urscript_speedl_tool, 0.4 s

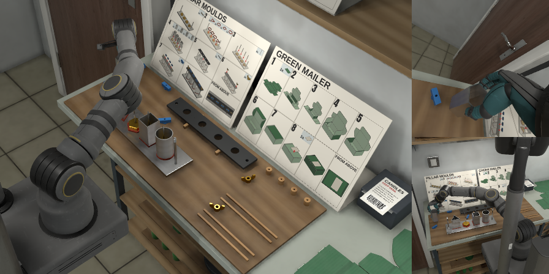R -256 1239 1584, 0 100 0, -13 0 99, 46, tips 13 9 105, 20 68 105, 5 68 105. Base. Camera 1349, 1 71 70, 100 -1 0

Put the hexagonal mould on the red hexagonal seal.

speedl(in_tool([-0.002, -0.017, -0.019, 0.00, 0.00, 0.02]), a=5)
rq_move(158)
set_thumb([0.000, 0.000, 0.000])
set_index([0.000, 0.000, 0.000])
set_middle([0.000, 0.000, 0.000])
set_base([0.000, 0.000, 0.000])
